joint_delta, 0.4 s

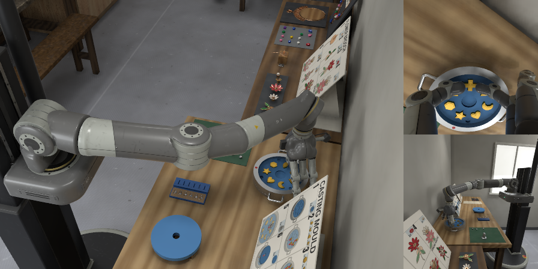R joints 0 92 84 50 122 -102 -31, 733 299 29, 1 -3 -100, 39 -92 4, 19, tips 0 -23 158, 30 111 168, 0 20 160, -30 111 168. Torso joints 784. Camera 658 -706 1122, -17 70 -69, 97 23 -1

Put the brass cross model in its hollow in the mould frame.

R499501500499499501500498t500501500i500501500m500499500r500500500
